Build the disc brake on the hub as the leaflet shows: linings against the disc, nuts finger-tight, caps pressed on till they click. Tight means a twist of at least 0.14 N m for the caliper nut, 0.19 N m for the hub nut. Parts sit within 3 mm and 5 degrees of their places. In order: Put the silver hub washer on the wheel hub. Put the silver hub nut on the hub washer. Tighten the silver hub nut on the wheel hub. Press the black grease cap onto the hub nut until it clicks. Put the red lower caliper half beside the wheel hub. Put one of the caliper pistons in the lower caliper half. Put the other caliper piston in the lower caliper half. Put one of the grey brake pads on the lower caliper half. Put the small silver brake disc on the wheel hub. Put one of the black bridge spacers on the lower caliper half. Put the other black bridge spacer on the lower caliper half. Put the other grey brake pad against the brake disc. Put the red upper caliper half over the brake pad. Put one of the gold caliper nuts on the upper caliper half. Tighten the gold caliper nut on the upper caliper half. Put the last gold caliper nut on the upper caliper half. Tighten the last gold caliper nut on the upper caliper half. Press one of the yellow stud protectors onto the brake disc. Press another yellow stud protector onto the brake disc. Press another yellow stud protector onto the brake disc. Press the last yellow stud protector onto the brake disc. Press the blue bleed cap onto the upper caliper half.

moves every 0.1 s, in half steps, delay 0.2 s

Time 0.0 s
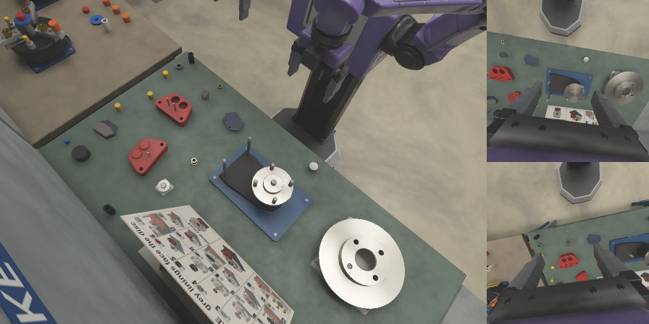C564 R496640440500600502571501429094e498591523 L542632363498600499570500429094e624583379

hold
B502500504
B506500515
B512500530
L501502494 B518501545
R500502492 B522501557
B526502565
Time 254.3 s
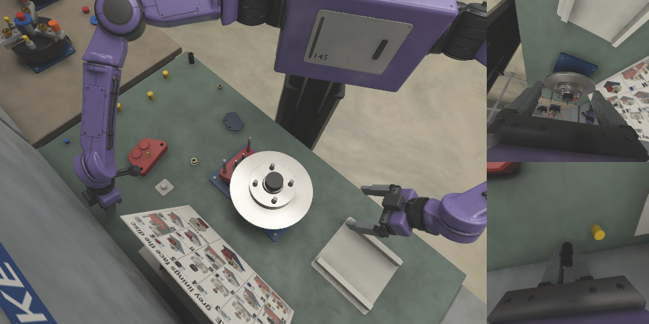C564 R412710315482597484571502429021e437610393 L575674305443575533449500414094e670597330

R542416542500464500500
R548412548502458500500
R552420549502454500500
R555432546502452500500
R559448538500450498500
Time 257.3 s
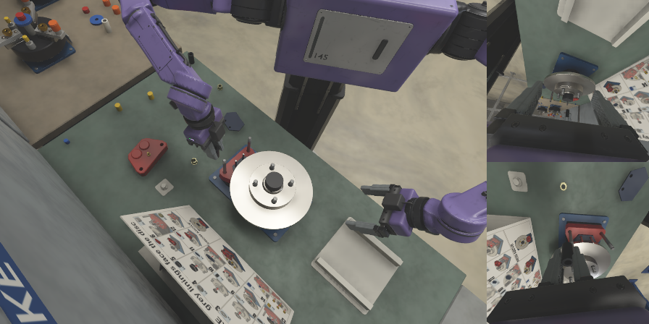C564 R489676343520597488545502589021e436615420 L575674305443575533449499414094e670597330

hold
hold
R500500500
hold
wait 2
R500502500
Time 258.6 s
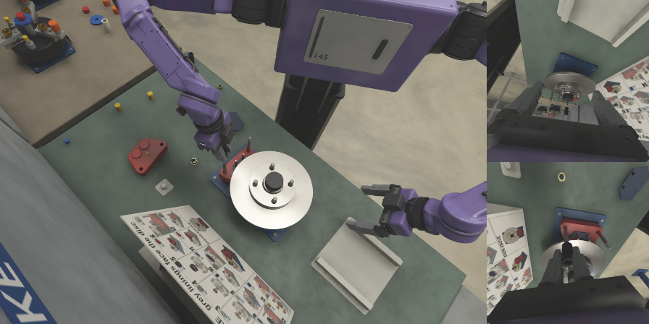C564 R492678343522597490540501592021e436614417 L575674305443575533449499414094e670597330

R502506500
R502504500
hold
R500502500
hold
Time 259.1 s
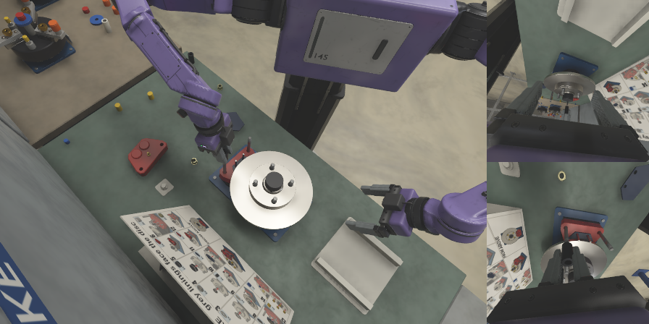C564 R493680343522597490540501592021e435613416 L575674305443575533449499414094e670597330

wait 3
R500500500
R500502500
R500504500
R500506500
R498508500
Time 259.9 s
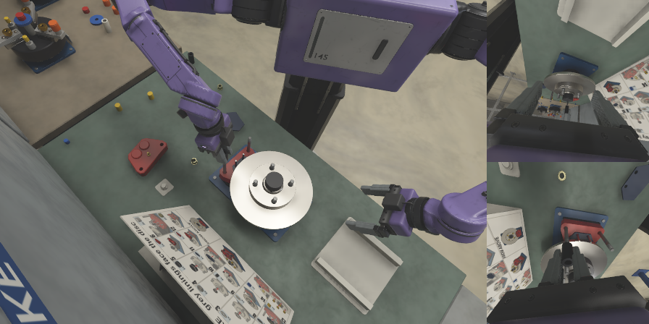C564 R493680342522597489540501592021e435613416 L575674305443575533449499414094e670597330

R498510500
R500512500
R500512500
R498510500
R498506500
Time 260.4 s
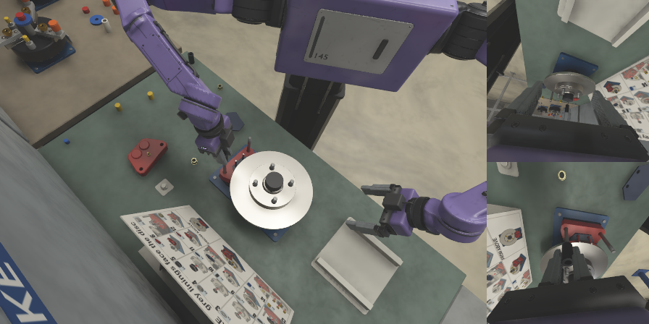C564 R493682342522597490540501592021e435613416 L575674305443575533449499414094e670597330

hold
R498502500
hold
hold
R498504500
R500506500
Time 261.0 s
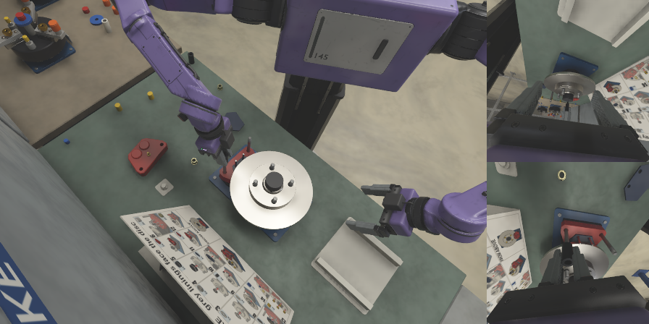C564 R493683342522597490540501592021e435613415 L575674305443575533449499414094e670597330

R500514500
R498520500
R498528500
R500532498
R498536498
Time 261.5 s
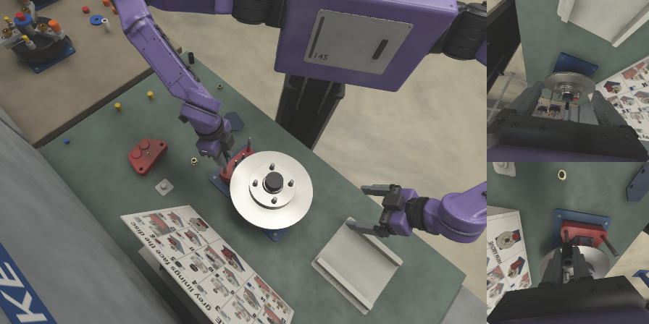C564 R493687342522597490540501592021e435613414 L575674305443575533449499414094e670597330

R498538498
R498538500
R498538500
R498534500
R498532500
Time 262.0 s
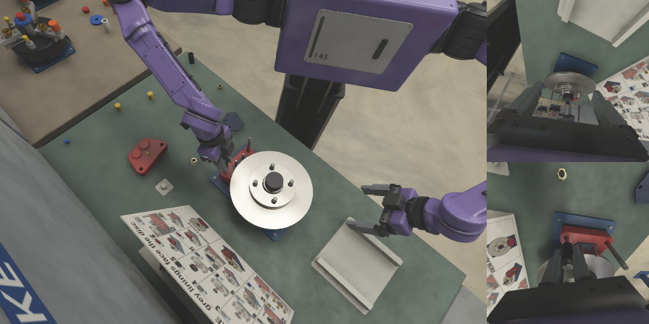C564 R493694342522597490540501592021e435612411 L575674305443575533449499414094e670597330

R498526500
R498522500
R500516500
R500512500
R500508502
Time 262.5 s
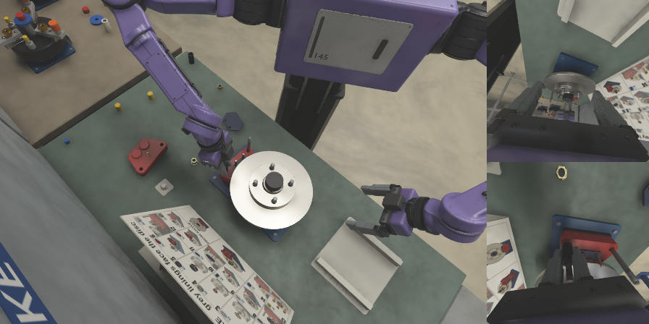C564 R493700342522597490540501592021e435611408 L575674305443575533449499414094e670597330

hold
hold
hold
R500504500500500500514
R500504500500500500509
hold
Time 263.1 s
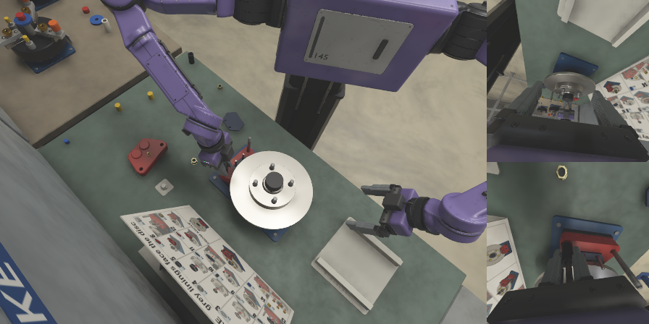C564 R493701342522597489540501592021e435611407 L575674305443575533449499414094e670597330

hold
R500496502
R500492502
R500484500
R500474500
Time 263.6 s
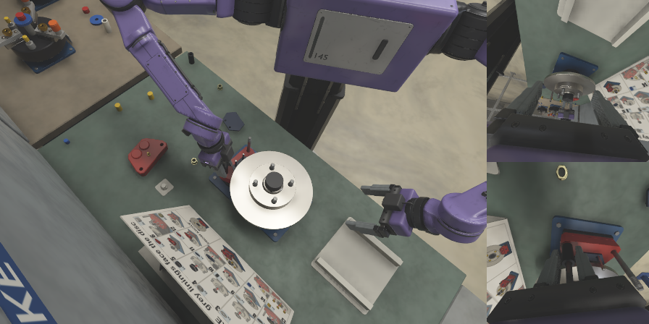C564 R493701343522597489540501592030e435611408 L575674305443575533449499414094e670597330

R500462498
R500448500
R500438500500500500503
R498428500
R498426500500500500503
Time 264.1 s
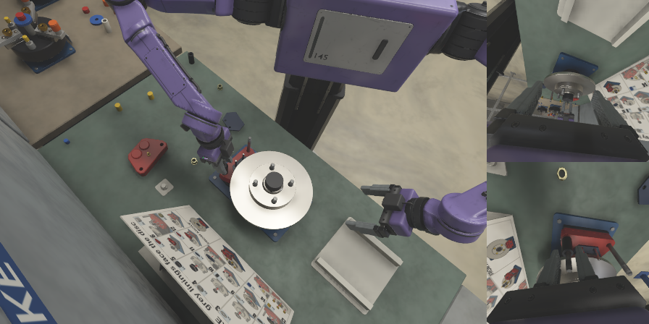C564 R492692342522597489540501592032e435612412 L575674305443575533449500414094e670597330

R500428500
R500442500
R500458500
R500474500
hold
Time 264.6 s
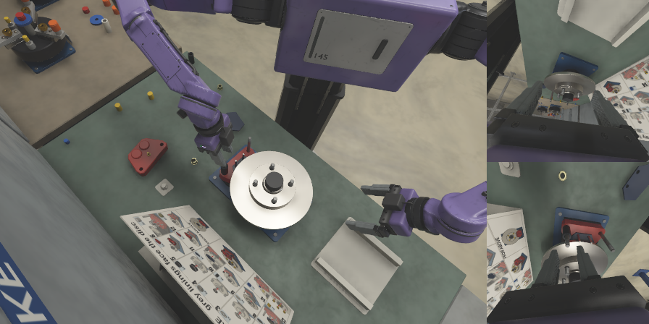C564 R492679342522597489540502592035e436614417 L575674305443575533449499414094e670597330

R502494500500500500504
hold
R500500500500500500497
hold
hold
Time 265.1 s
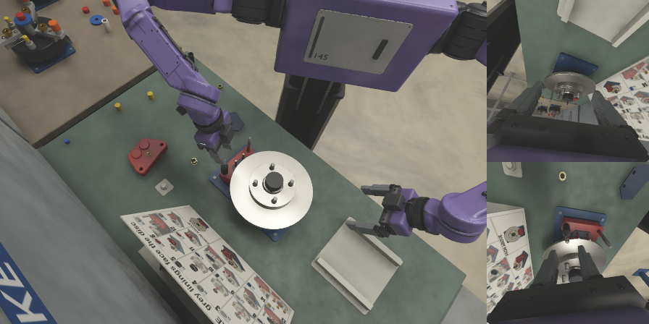C564 R492677342522597489540502592039e436614417 L575674305443575533449499414094e670597330

R500500500
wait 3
L502500500 B500500499
R498500502 L502500498 B500500497
R497500503 L504500499500498500500 B499500495
R495500505500502500500 L505500497 B499500494
L506500499 B499500492
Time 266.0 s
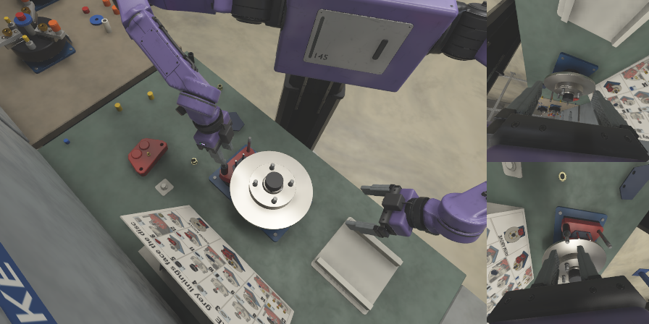C564 R492677343522597489541501591036e436614419 L575674305443575533449499414094e670597330

R495500505 L509500498500498500500 B498500491
R495500505 L511500496500496500500 B498500489
R497500505500502500500 L515500495 B498500488
R497498505 L519500496500494500500e518508512 B498500487
R497500505 L522500495500494500500 B497500486
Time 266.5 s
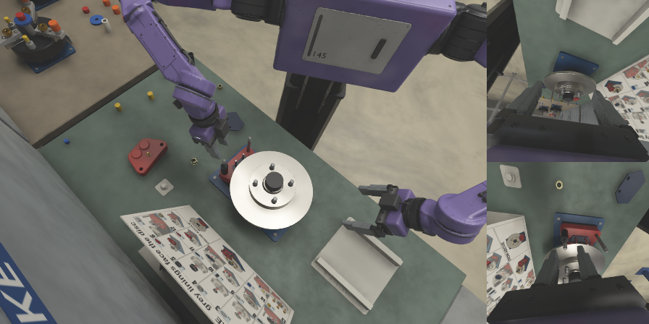C564 R489677347521597488545501590036e436615427 L573674305444575534448499415094e669597328

L524500495500494500500 B497500485
R497500505500502500500 L526498496500494500500 B497500483
R497500505 L528500494500492500500 B497500482
R495500505 L528500492500492500500 B497500481
L532500493500492500500 B497500481
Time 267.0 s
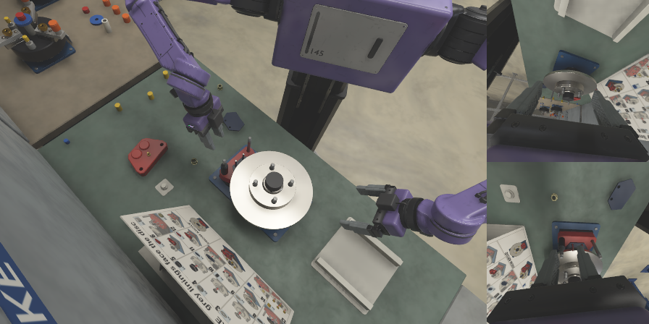C564 R485677355520597486551502586036e438617438 L572674306444575535446499416094e668598327

R497500503500502500500 L534500494500492500500 B496500480
L537500492500490500500 B496500479
R499500506 L537498492500490500500 B496500477
L539500492500488500500 B496500477
R497500503 L541500491500488500500 B496500477
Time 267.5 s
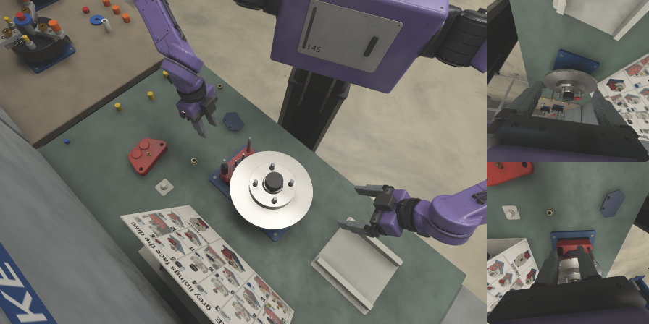C564 R480677364519597485558501581036e441618452 L571674306444575535445499416094e668599326

L543500491500488500500 B496500476
L543500491500490500500 B496500475
R500500502502502500500 L545500492500490498500 B496500475
L545500492500488498500 B496500476
L547500490502488500500 B496500476
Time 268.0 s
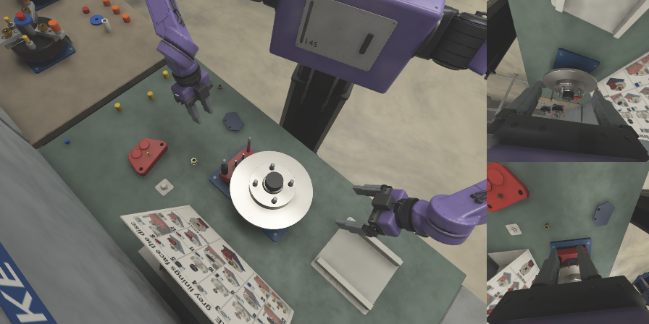C564 R476677376518597483565501576036e446619466 L569674306445575536445499417094e668601326

L547500490500488500500 B495500475
L547500490500488500500 B495500475
L545500492500488500500 B496500476
L545500492500486500500 B496500476
L545502490500486500500 B496500476
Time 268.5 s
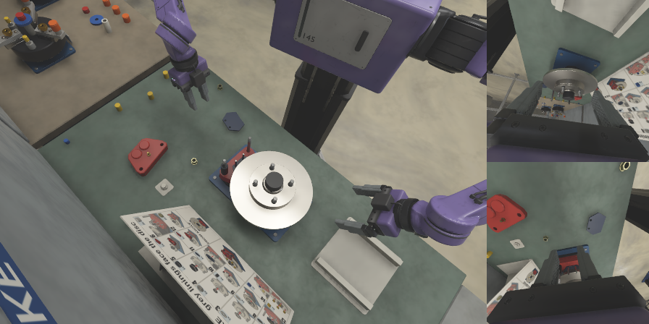C564 R473677387516597482573501569036e451619480 L569674306445575536445499417094e669606327

L545500490500488500500 B496500476
L547500492500488500500 B496500477
R502498498 L545500492500488498500 B496500478
R500498498500498502500 L545500492500488498500 B496500479
R501500496 L543500491500490498500e529534544 B496500480
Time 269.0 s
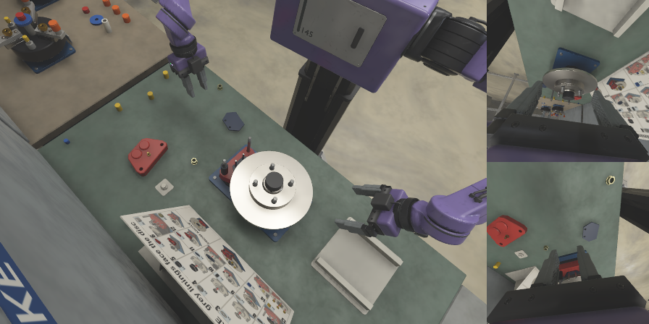C564 R471677398514597481578501562036e458619492 L569674306444575536445499416094e671615330

R501500496 L541500491500490500500e527530543 B497500480
L541500493500490500500 B497500481
R501500496 L538502494500490500500 B497500482
R501500496 L538502494500490500500 B497500484
R501500496500498500500 L536500494500490500500 B497500485
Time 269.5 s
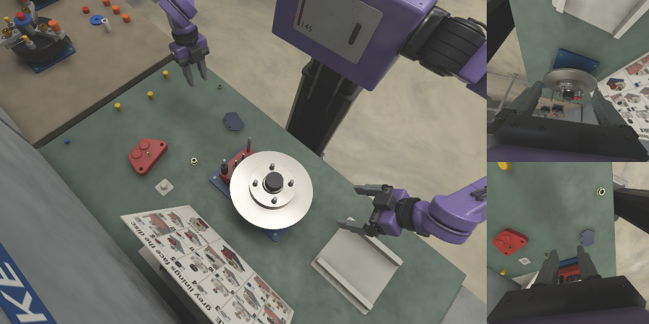C564 R471677407512597480582502557036e463617502 L570674306444575535446499416094e671622333

R501500494 L534500494500492500500 B497500486
L530500495500492500500 B498500487
R501500494 L528502496500492498500 B498500488
R499500494 L526500496 B498500489
R499500494500498500500 L525500498500494500500 B498500491
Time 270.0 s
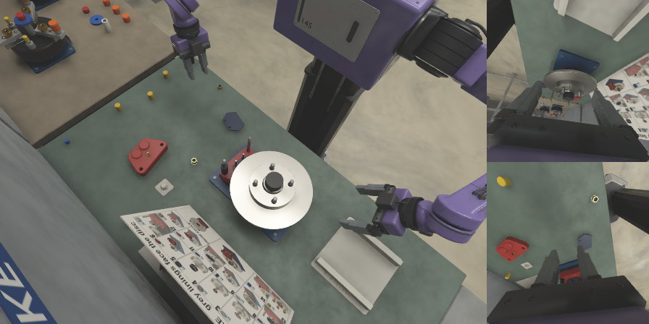C564 R471677413511597479585502553036e467616507 L572674306444575535447499415094e671627337

R501500494 L523500497502494500500 B499500493
R501500494 L521500497500494500500 B499500494
R502500492500498500500 L517500498 B499500496
L513500499500496500500 B500500497
R501500494 L510500500
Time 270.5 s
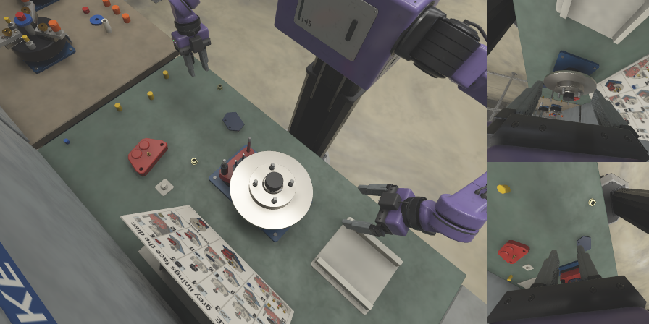C564 R471677415511597479586502551036e468615509 L574674306443575534448499415094e671629340

R501500494500498500500 L508500500
R502500492 L508500500
hold
hold
hold
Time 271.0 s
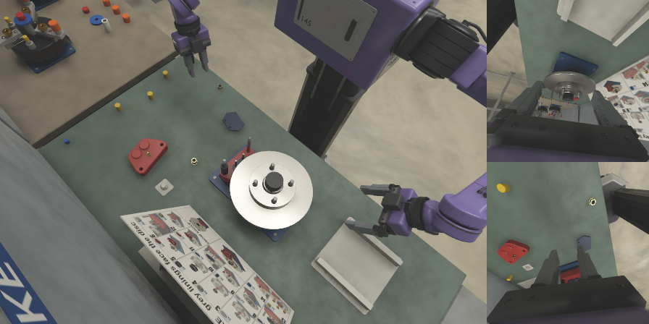C564 R471677414511597479585502552036e467613508 L575674305443575533449499414094e672630341

hold
R496498507
R494498519502500500500
R487502538503502503500
R481508557507504504500
R474514578509504504500
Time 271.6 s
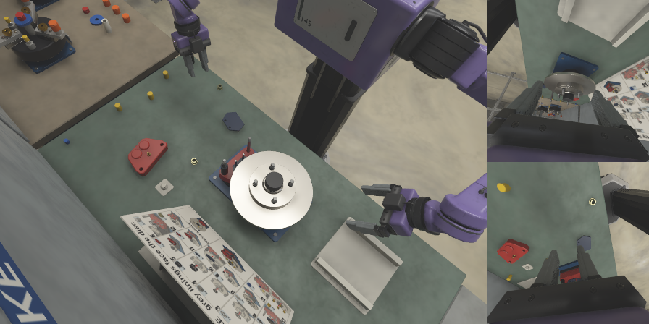C564 R470677416511597480585501552036e469615510 L575674305443575533449499414094e672630341

R468518593511506507500
R466520603511506507500
R467520607513506507500
R470522604513506505500
R473524600513504505500
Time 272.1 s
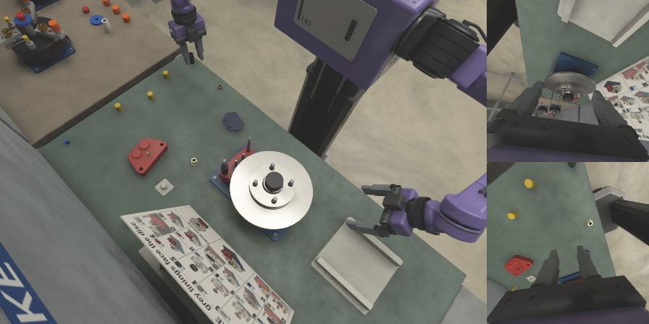C564 R465680433507599485587502549036e486627522 L575674306443575533449499414094e672630341

R475532589513504505500
R480538578511504507500
R485542566511504507500e555518513
R488546561509504504500e549518509
R491544557509504504500e545516508
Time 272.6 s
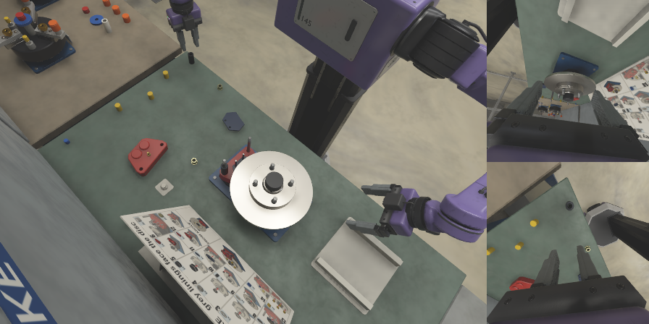C564 R460686452502600492589501546036e502631528 L575674305443575533449499414094e672630341

R491544555509502504500e544512506
R493538550509502504500
R494532542507502504500
R495524532505502503500
R497516520
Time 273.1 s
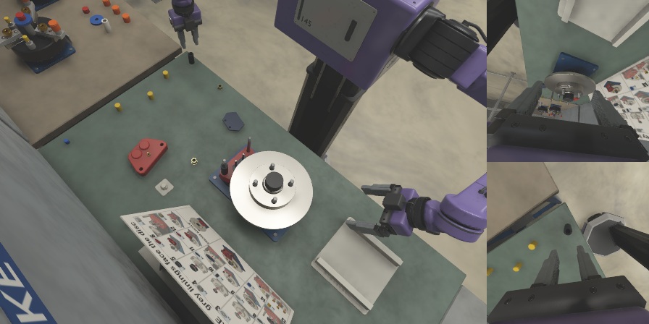C564 R458695463499600499590501544036e510634529 L575674306443575533449499414094e672630341

hold
R499504504
R500502502
hold
hold
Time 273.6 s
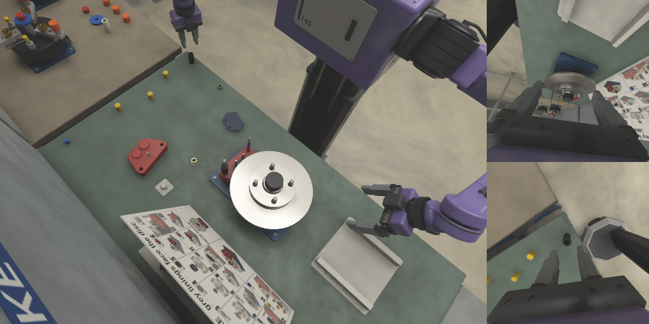C564 R458698467498600500590502544036e512634529 L575674305443575533449499414094e672630341

hold
hold
R500504500
R500506500
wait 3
R500504500
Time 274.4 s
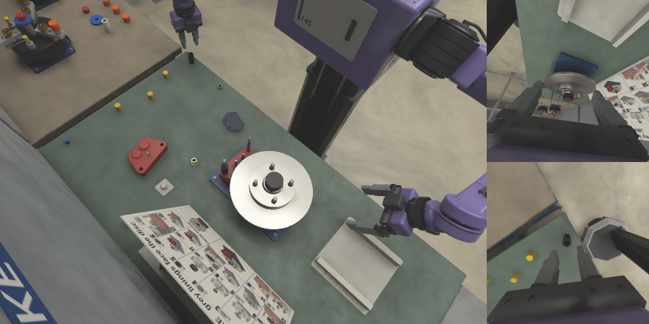C564 R458698467498600500590501544036e512634529 L575674305443575533449499414094e672630341

R500510502
R498520502
R498530502
R496540501
R496546501e480492499
R498548502e478492499
